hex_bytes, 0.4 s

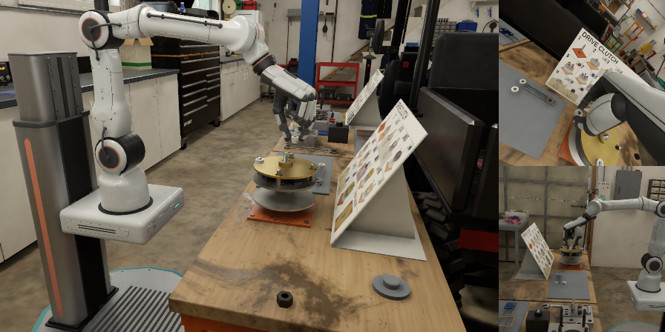R 129 250 976, 3 100 1, 97 -2 -24, 6, tips 21 48 176, 22 86 178, 10 64 89, -14 60 80, -31 60 72. Base. Camera 419, 0 33 94, 100 -1 0

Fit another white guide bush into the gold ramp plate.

5B17F28517F881882CFFF800800800800800800800800800800800800800800800800800800
